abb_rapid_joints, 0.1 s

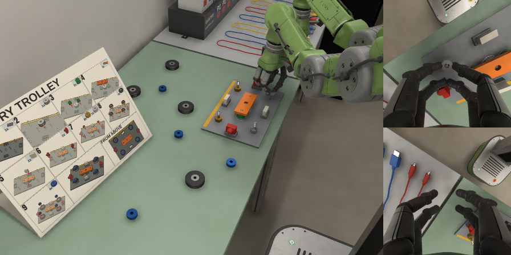R joints 40 -23 60 69 129 135 -33, 364 -436 84, -1 0 -100, -54 84 0, 34, tips 18 -25 146, 18 25 146, -18 24 146, -18 -24 147. L joints -55 36 5 53 142 115 76, 390 -254 49, 0 0 -100, 51 86 -1, 16, tips 18 15 146, 18 -17 146, -18 -6 143, -18 6 142. Torso joints 817. Base. Camera 203 726 785, 31 -65 -69, -90 -44 0
T_ROB_R: MoveAbsJ [39.9,-22.7,60.2,68.6,129.4,135.1,-33.0], vmax, fine, tool0;
T_ROB_R: g_MoveTo 33.8;
T_ROB_R: Set_thumb [18.4,-24.9,146.3];
T_ROB_R: Set_index [18.4,24.9,146.1];
T_ROB_R: Set_middle [-18.4,24.4,146.1];
T_ROB_R: Set_ring [-18.4,-24.3,146.9];
T_ROB_L: MoveAbsJ [-55.4,36.5,4.7,53.0,142.1,115.1,76.3], vmax, fine, tool0;
T_ROB_L: g_MoveTo 15.9;
T_ROB_L: Set_thumb [18.2,15.4,145.9];
T_ROB_L: Set_index [18.4,-16.5,145.6];
T_ROB_L: Set_middle [-18.4,-6.3,142.7];
T_ROB_L: Set_ring [-18.4,6.1,142.1];
Set_torso [816.6];
Set_base [0.0,0.0,0.0];

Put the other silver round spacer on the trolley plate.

T_ROB_R: g_MoveTo 33.5;
T_ROB_R: Set_thumb [18.4,-25.4,146.1];
T_ROB_R: Set_index [18.4,24.7,146.1];
T_ROB_R: Set_middle [-18.4,24.5,146.1];
T_ROB_R: Set_ring [-18.4,-24.5,146.9];
T_ROB_L: MoveAbsJ [-55.4,36.9,4.0,52.4,142.9,113.7,77.1], vmax, fine, tool0;
T_ROB_L: g_MoveTo 1.4;
T_ROB_L: Set_thumb [18.3,5.5,142.0];
T_ROB_L: Set_index [18.4,-1.7,140.0];
T_ROB_L: Set_middle [-18.4,-1.9,140.9];
T_ROB_L: Set_ring [-18.4,1.7,140.1];
Set_base [0.1,0.0,0.0];
